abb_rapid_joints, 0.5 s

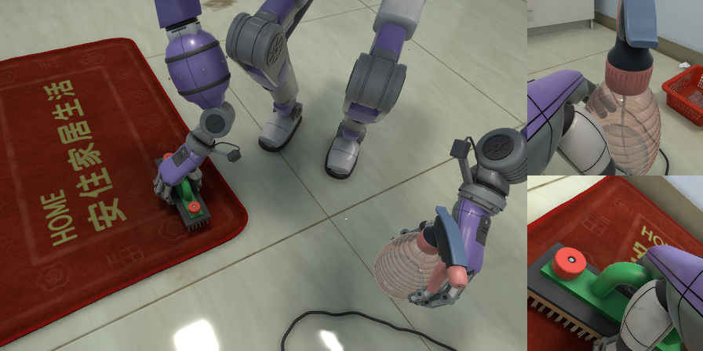R joints 51 23 -79 56 -32 -54 136, 344 -214 29, 0 -1 -100, 82 -57 0, 46, tips 15 11 124, 21 72 125, 4 72 125, -12 72 121. L joints 64 68 -92 103 122 43 1, 415 269 243, 29 -53 -80, -87 -49 1, 81, tips 15 -1 124, 21 -96 125, 4 -97 125, -12 -91 122. Torso joints 4. Base. Camera 761 123 775, -59 -20 -78, -42 90 9
T_ROB_R: MoveAbsJ [51.5,23.5,-78.6,55.9,-31.6,-54.3,136.2], vmax, fine, tool0;
T_ROB_R: g_MoveTo 45.9;
T_ROB_R: Set_thumb [14.9,10.9,123.8];
T_ROB_R: Set_index [21.2,71.7,125.0];
T_ROB_R: Set_middle [3.8,71.9,124.7];
T_ROB_R: Set_ring [-12.4,72.5,121.4];
T_ROB_L: MoveAbsJ [64.0,68.2,-92.5,103.0,122.0,43.1,0.8], vmax, fine, tool0;
T_ROB_L: g_MoveTo 80.7;
T_ROB_L: Set_thumb [15.2,-0.9,124.2];
T_ROB_L: Set_index [20.7,-96.2,125.2];
T_ROB_L: Set_middle [4.3,-96.9,125.1];
T_ROB_L: Set_ring [-12.4,-90.6,122.0];
Set_torso [3.9];
Set_base [0.0,0.0,0.0];

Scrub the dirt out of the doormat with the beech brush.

T_ROB_R: MoveAbsJ [56.3,24.3,-78.1,50.8,-27.5,-47.0,133.8], vmax, fine, tool0;
T_ROB_R: g_MoveTo 31.1;
T_ROB_R: Set_thumb [17.4,55.2,110.9];
T_ROB_R: Set_index [19.7,46.3,117.2];
T_ROB_R: Set_middle [4.7,59.3,120.7];
T_ROB_R: Set_ring [-12.5,66.2,120.0];
T_ROB_L: MoveAbsJ [64.0,68.3,-92.5,103.0,122.0,43.1,0.8], vmax, fine, tool0;
T_ROB_L: g_MoveTo 65.8;
T_ROB_L: Set_thumb [17.3,-44.9,117.2];
T_ROB_L: Set_index [19.9,-67.1,125.1];
T_ROB_L: Set_middle [4.3,-81.9,124.4];
T_ROB_L: Set_ring [-12.1,-86.8,122.5];
Set_base [-0.2,0.1,0.0];
